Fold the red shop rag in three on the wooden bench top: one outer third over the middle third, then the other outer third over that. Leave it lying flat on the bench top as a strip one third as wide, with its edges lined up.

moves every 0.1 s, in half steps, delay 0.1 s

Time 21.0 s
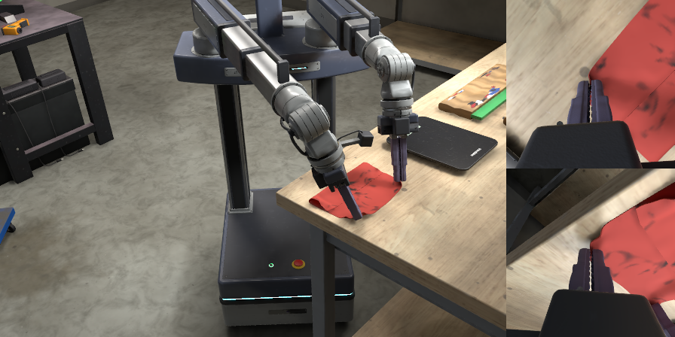C533 R538678471538592500498500600002e506620495 L566678500502593462400501498002e560620548

hold
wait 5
R497492504507488495500 L498492502492512509500
R495486505514478488500 L495486505487522516500
R493482507515470484500 L495480507482530519500
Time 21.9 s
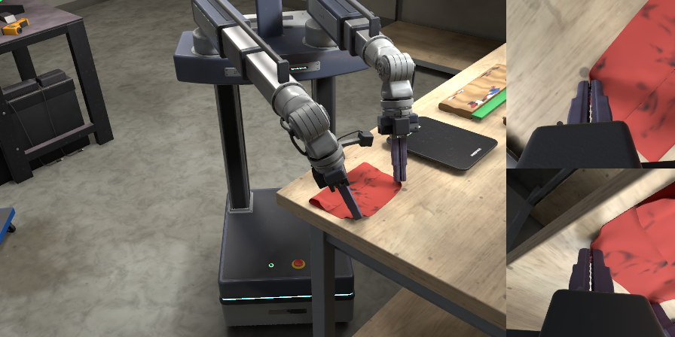C533 R538678472540592504494498600002e505620492 L566678500497592460400498502002e563620550

R490480508511470484500 L490478508485532518500
R488478512507466483500 L488478510483536513500
R485478514505464483500 L485478516484538509500
R483478517501464482500 L483478517484538507500
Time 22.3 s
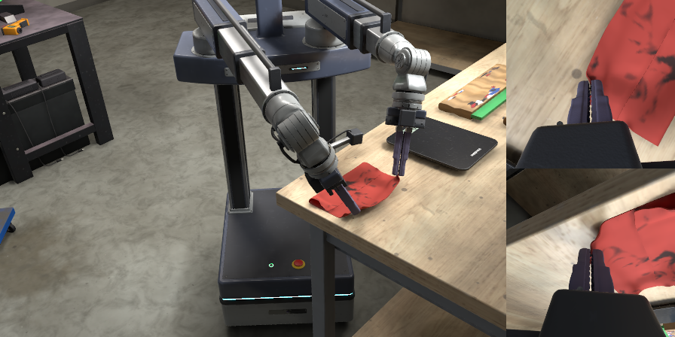C533 R536674473547586519473493596002e500620485 L564674502478586454404489524002e571620555

R480480521497466481500 L480480521485536505500
R476482522491466480500 L478482521484536501500
R473484524487466481500 L475486524485536495500
R473488526485466483500 L473488526484534489500
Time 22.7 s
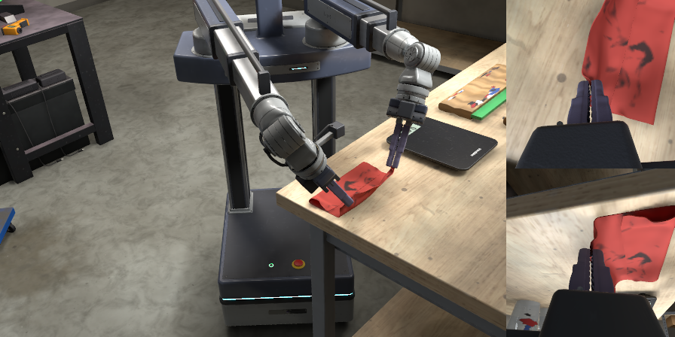C533 R532671477552581528452501588002e493620484 L561671505465581452413491547002e574620559

R473490528482468485500 L473490528482534485500
R473494528480468486500 L471494527483532483500
R470496529478468488500 L471496527483532481500
R471500527477468490500 L473502528485532479500
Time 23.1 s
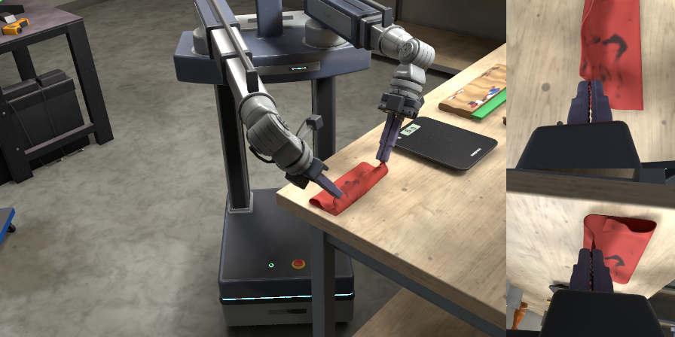C533 R528670481553579530437514576001e489620487 L556670509462579451423503564002e571620564

R471504525477468492500 L473504526488532478500
R475508524475470494500 L475508524492530478500
R478508522470472495500 L478508522494530479500
R480510521468476496500 L480510521496528479500
